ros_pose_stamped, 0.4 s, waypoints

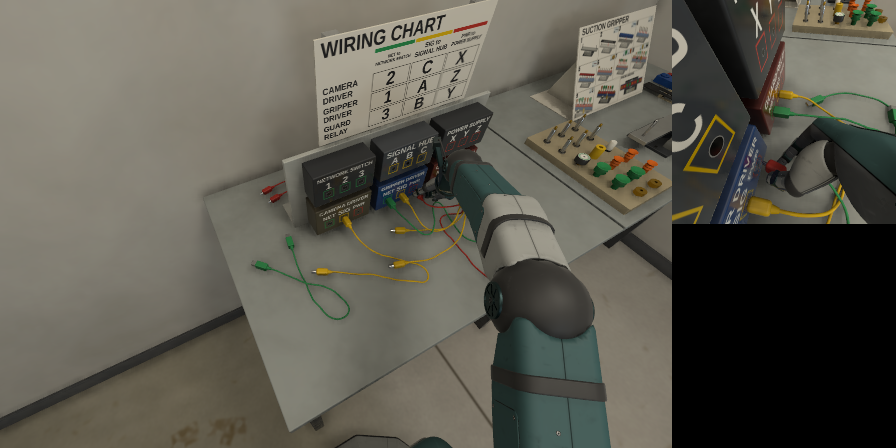R 451 659 48, -34 56 -75, 85 -15 -50, 3, tips 18 35 125, 15 60 126, 6 45 62. Base. Head 63 53. Camera -26 239 692, 28 54 -80, 89 -45 0
pose: {position: {x: 0.4514, y: 0.6585, z: 0.0475}, orientation: {x: -0.757, y: -0.550, z: -0.029, w: 0.352}}
gripper: {position: 0.0025}
thumb: {thumb_x: 0.0180, thumb_y: 0.0348, thumb_z: 0.1247}
index: {index_x: 0.0154, index_y: 0.0597, index_z: 0.1262}
middle: {middle_x: 0.0064, middle_y: 0.0451, middle_z: 0.0624}
base: {forward: 0.0000, left: 0.0000, turn_left: 0.000}
head: {pan: 1.099, tilt: 0.921}

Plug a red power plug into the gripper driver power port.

pose: {position: {x: 0.4499, y: 0.6593, z: 0.0481}, orientation: {x: -0.749, y: -0.562, z: -0.035, w: 0.349}}
gripper: {position: 0.0000}
thumb: {thumb_x: 0.0192, thumb_y: 0.0549, thumb_z: 0.1177}
index: {index_x: 0.0195, index_y: 0.0387, index_z: 0.1182}
middle: {middle_x: 0.0064, middle_y: 0.0446, middle_z: 0.0629}
base: {forward: -0.0001, left: 0.0000, turn_left: 0.000}
